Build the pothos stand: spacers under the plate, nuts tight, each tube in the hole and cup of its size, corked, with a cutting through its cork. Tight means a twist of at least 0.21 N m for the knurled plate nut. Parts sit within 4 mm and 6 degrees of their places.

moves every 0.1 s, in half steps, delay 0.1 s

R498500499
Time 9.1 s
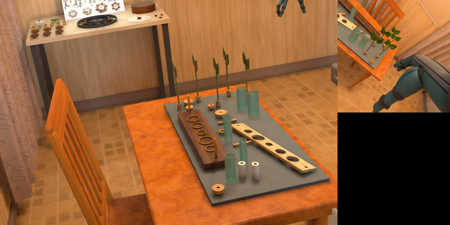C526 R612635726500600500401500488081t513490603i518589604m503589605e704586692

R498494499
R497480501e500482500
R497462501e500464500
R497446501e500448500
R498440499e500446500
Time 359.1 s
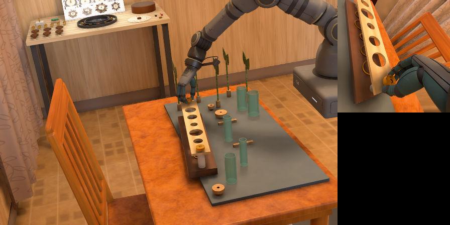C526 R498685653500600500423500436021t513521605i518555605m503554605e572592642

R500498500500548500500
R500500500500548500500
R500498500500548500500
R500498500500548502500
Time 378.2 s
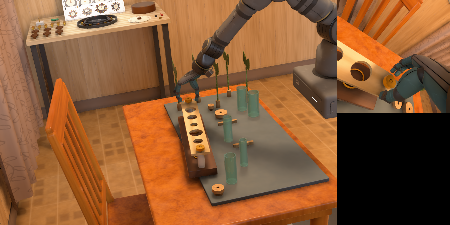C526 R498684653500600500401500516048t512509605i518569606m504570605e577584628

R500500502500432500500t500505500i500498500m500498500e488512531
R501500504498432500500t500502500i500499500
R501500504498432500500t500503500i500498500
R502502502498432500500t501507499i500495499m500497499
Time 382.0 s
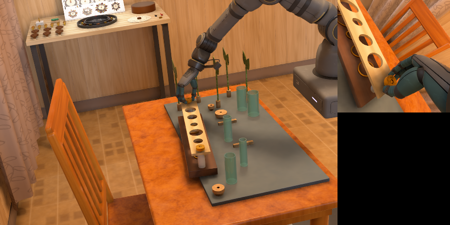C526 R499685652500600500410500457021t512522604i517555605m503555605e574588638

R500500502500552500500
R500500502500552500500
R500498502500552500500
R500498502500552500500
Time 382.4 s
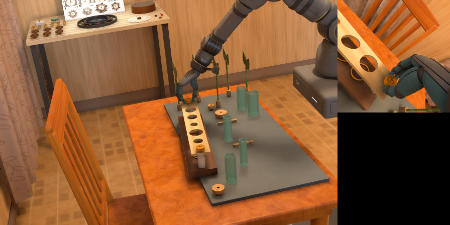C526 R498685652500600499401500486021t512522604i517555605m503555605e576585635

R500498502502550500500
R500498502502548500500
R500498502502544500500
R500500502500542500500
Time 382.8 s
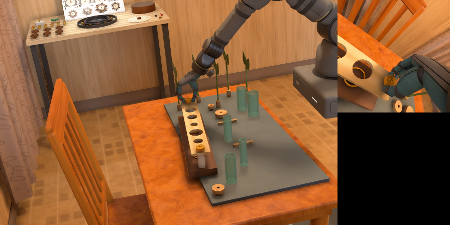C526 R498685652500600500401500517021t512522604i518555605m503555605e577584630

R500500500500540500500
R500500500500538500500
R500500500500540500500
R502500502500540500500
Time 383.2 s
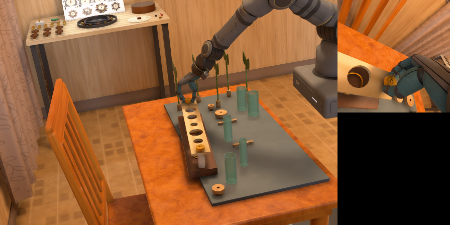C526 R498685652500600499409500541021t512522604i518555605m503555605e577589617

R502500500502544500500
R502500500502546500500
R502500500502548500500
R502500500500550500500
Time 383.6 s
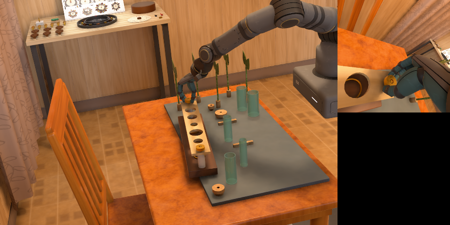C526 R498685652500600500422500562020t512522604i518555605m503556605e578601601

R502500502500552500500
R502500502500552500500
R502500502502554500500
R502500502500554500500
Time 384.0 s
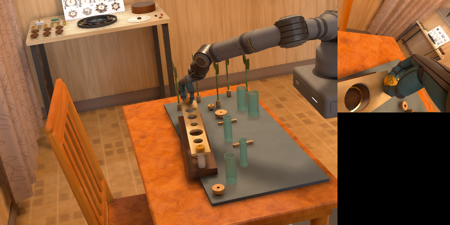C526 R498685652499600500444500583020t512522604i518555605m503556605e579614594

R500500502500554500500e487554507
R500500500500552500500e484546513
R500500500500552500500
R502500502500552500500
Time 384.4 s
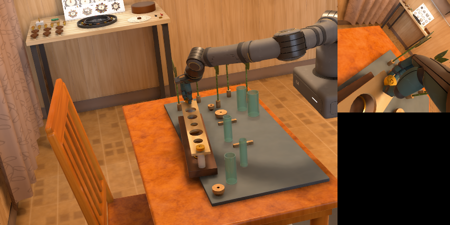C526 R498685653499600500473500596020t512522604i518555605m503556605e577623594

R502502502500552500500
R502500502500550500500
R502500500500546498500
R502498500498538498500
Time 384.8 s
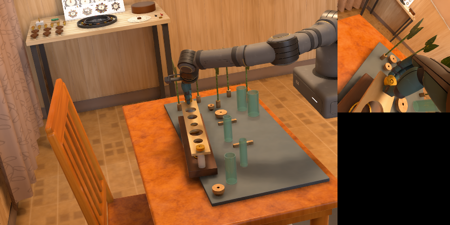C526 R498685653499600501503499600020t512522604i518555605m503556605e573627599

R502498500498526500500
R502498498498516500500
hold
hold
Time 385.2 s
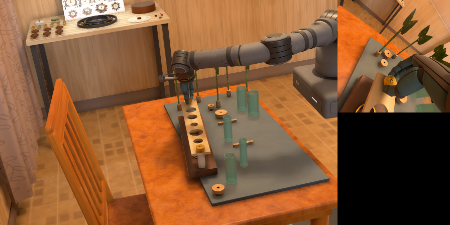C526 R498685653500600501522499598021t513522604i518555605m503556605e570628604

hold
Rt501506499i500494499
Rt500502500i500498500m500499500
Rt500499500i500501500m500501500
Rt500499500m500501500
R500500500t500498500i500501500m500502500
Rt500497500i499502500m500502500
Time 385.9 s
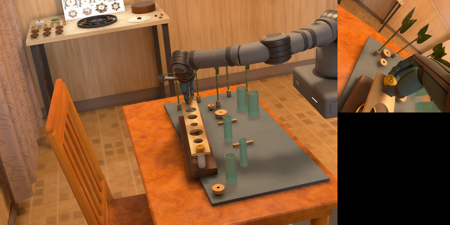C526 R498685652500600500523500597024t513521605i518558606m503558606e570628605

Rt500494500i499506500m500506500
Rt500489500i499512499m500510500
Rm500509500
Ri500506500
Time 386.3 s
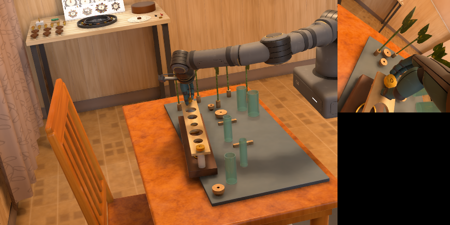C526 R498685652500600500523500597040t513513605i517566605m503566606e570628605

hold
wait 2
R500498502500494500500
R500498502500486500500
R498498502500474500500
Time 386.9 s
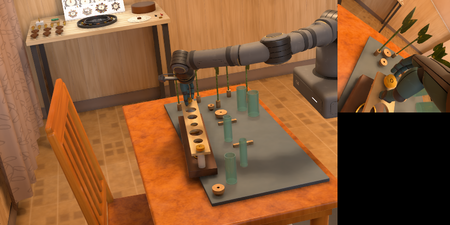C526 R498685652500600500522500597047t513510605i517570606m503569606e570628604

R498498500500462500500e521494465
R500498500500450500500e530492455
R502498500500440500500
R502498502502434500500
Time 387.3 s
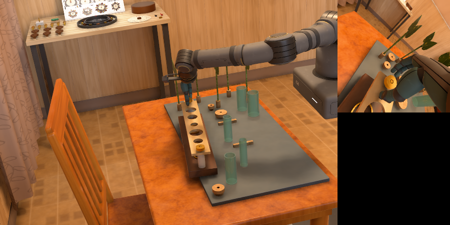C526 R498685652500600500502500600047t513510605i517570606m503569606e573627599

R500500502500432500500
R500500502500432502500
R502498502500432502500
R502498502500434500500e511430504
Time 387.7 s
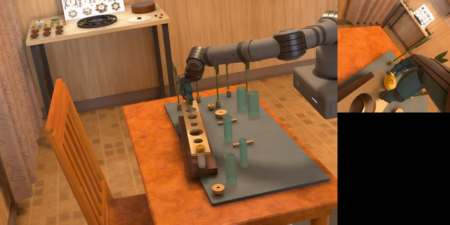C526 R498685652500600500463500593047t513510605i517570606m503569606e578621593

R502498500500434500500
R500500502500436500500
R502500502500438500500
R500500502500440500500
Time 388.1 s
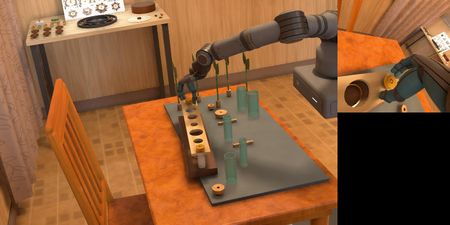C526 R499685652500600500430500571047t513510605i517570606m503569606e579607596

R500498502500442500500
R500496502500446500500e494416620
R500494500500446500500
R500496500500446500500
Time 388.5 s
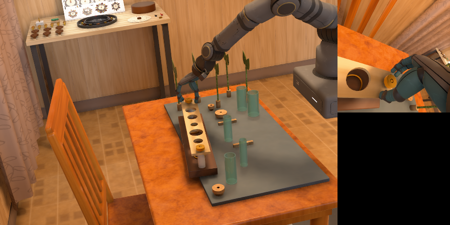C526 R499685653500600500410500544047t513510605i517570606m503569606e577590614

R498496502500442500500
R498496502500438500500
R498496500500436500500i501499500
R500498500500434500500
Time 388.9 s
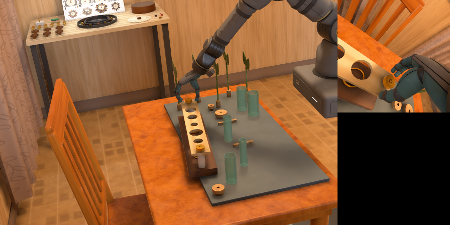C526 R499685653500600500401500512047t513510605i517570606m503569606e577584631

R502502500500432500500t500502500i500498500m500498500
R502502502500432500500t500505500
R500504502498432500500t500508499i500497499m500497499
R500502502498432498500t499500500i500499500m500499500
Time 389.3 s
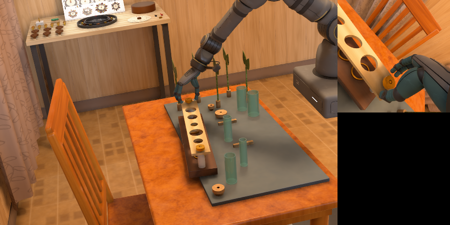C526 R499684653499600500404500472044t513511605i518568606m503568606e575585636

R500504500500434498500t500503500i500496500m500497500
R500502500500440500500t500499500i500498500m500498500
R500502500500448500500t500503500
R500502500498460500500t500499500i500499500m500499500
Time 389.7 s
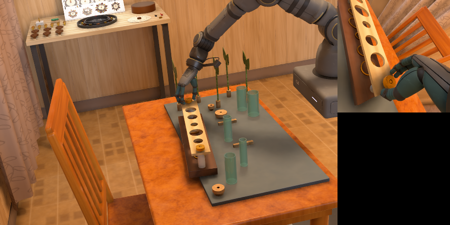C526 R499685653500600500423500437038t513515604i518565605m503565605e572591641

R500502500500472500500t500499500
Rt500499500
hold
hold
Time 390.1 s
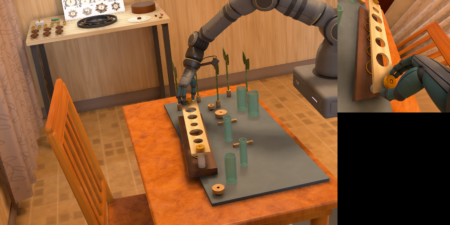C526 R499685653500600500437500423037t513514604i518564605m503564605e570594644

Rt500503500i500497500m500497500
Rt500505500i500495500m500495500
Ri500495500m500495500
Rt500504500i500495500m500495500
Rt500504500i500495500m500495500
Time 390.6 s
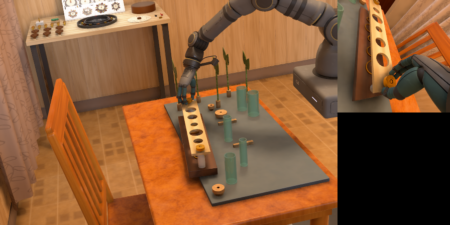C526 R499685653500600500437500423029t513518604i518560605m503560605e570594644

Rt500504500i500495500m500495500
Rt500499500i500495500m500495500
Ri500499500m500494500
Rt500503499i500498499m500499499
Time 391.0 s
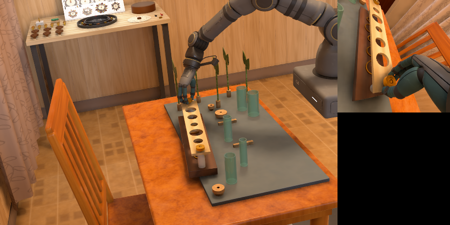C526 R499685652500600500437500423023t513519605i518555606m503554606e570594644

Rt501509499i500496499
Rt501510498i500495499m500500499
Rm500498500
Rm500497499
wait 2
R500498500500504500500i499494498
R500498500500510500500
R502498500500520500500t501509498
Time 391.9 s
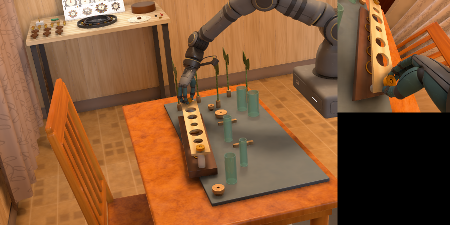C526 R499685653500600500436500423021t513521604i518555606m503554605e570594644

R502498500500530500500
R500498502500542500500e512478479
R500498502500548500500
R500498502500552500500t502510498i500493498
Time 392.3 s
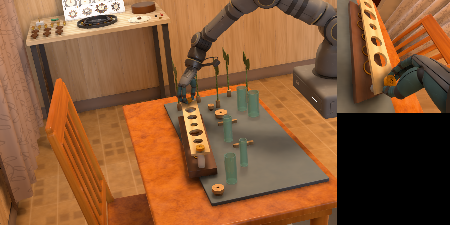C526 R499685653500600500425500434021t512521604i517555605m503554605e572591642

R500498502500552500500
R500498502500552500500
R500500500500552500500m501497499
R500498500500552500500
